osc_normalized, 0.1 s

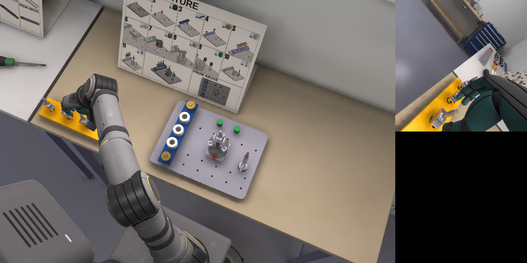R 282 436 104, 0 0 -100, -14 99 0, 43, tips 13 12 105, 18 67 106, 3 67 106. Base. Camera 9 -63 1126, 34 16 -93, 44 -90 1

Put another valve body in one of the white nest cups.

[-0.002, 0.002, -0.026, 0.000, 0.000, 0.000, -0.05, 0.000, 0.000, 0.000, 0.000, 0.000, 0.000, 0.000, 0.000, 0.000, 0.000, 0.000, 0.000]
